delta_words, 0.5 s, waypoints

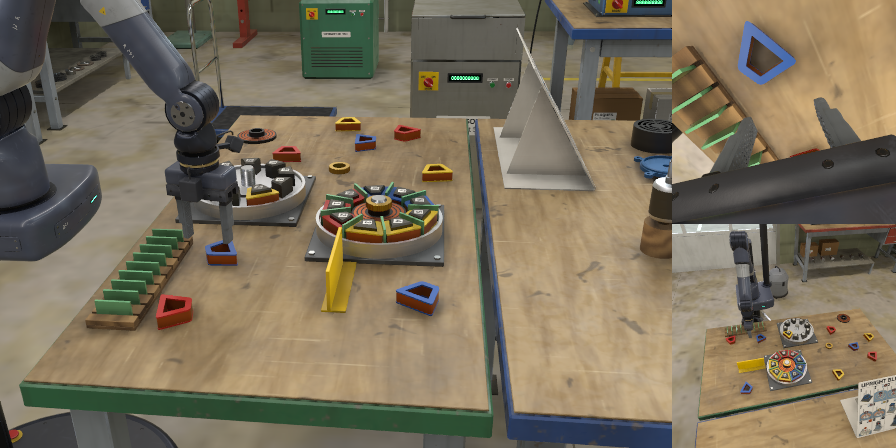R -236 559 1149, 1 100 1, 94 0 -34, 66. Base. Camera 641, -1 43 90, 100 3 0

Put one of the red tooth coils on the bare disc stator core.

R left 35 down 28 near 135 tipnear 1 ccw 26 B500500500
